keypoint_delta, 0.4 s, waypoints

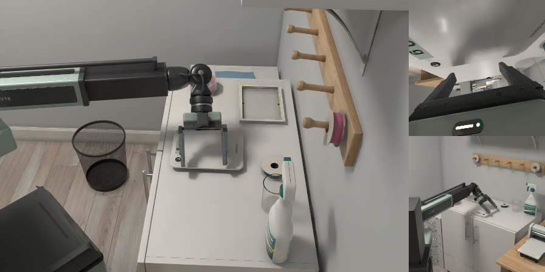R -2 946 918, 4 62 -78, 100 0 6, 110. Camera 992, 0 68 74, 100 0 0

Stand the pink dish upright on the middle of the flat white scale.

R445499568611497465571498589
